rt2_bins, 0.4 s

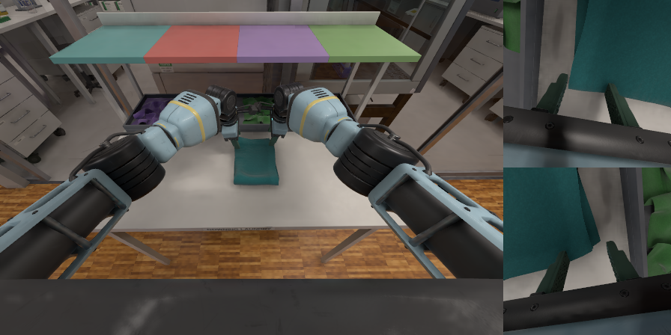R 718 -80 853, 24 15 -96, 97 0 24, 55. L 702 56 853, 24 -16 -96, -97 0 -24, 55. Base. Head 0 52. Camera 175 0 1337, 62 0 -78, 0 -100 0

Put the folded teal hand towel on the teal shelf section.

0 123 122 149 129 129 128 128 124 134 148 128 129 128 128 128 128 128 128 128
